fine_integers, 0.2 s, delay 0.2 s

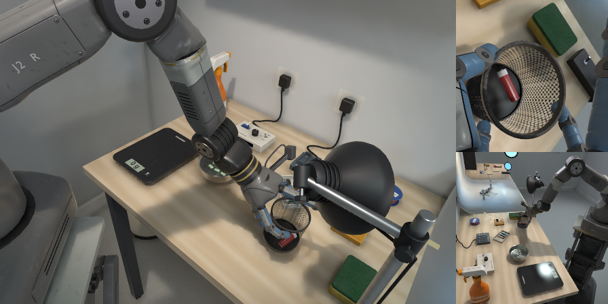R 109 -496 871, -27 -68 -68, -87 47 -12, 71, tips 0 -47 123, 82 0 119, 0 38 122, -78 0 121. Camera -284 -302 1357, 78 -11 -62, -9 -99 7
10909,-49645,87072,11843,-21103,6630,7107,0,-4653,12275,8243,0,11917,0,3794,12247,-7763,0,12066

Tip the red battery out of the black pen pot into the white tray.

15553,-52219,89264,11754,-23580,7804,5626,0,-1235,11230,8443,0,11817,0,-706,9847,-7597,0,12135
